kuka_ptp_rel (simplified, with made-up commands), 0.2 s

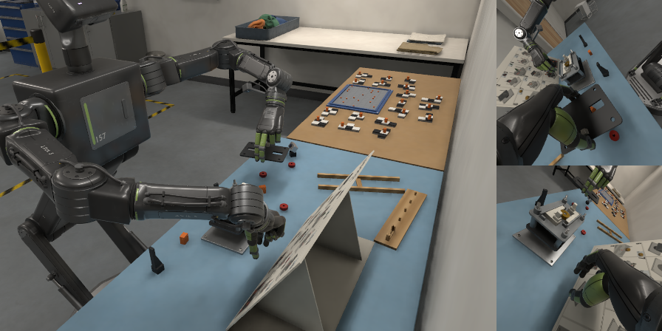R joints 85 18 -94 52 125 -67 -71, 576 -49 73, 0 0 -100, -10 99 0, 31, tips 15 24 125, 24 70 125, 6 69 125, -10 40 66, -21 39 59. L joints 105 75 -109 103 125 -64 -62, 415 302 128, 0 0 -100, -18 98 0, 91, tips 15 5 124, 24 -101 125, 6 -101 125, -10 -43 56, -22 -42 51. Torso joints 375. Base. Camera 882 -639 673, -43 76 -50, 88 48 -2

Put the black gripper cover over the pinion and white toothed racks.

R: GRIP(30.8)
L: PTP_REL {A1 -1.19, A2 -4.22, A3 2.18, A4 1.49, A5 2.61, A6 -4.40, A7 -6.59}
L: GRIP(75.8)
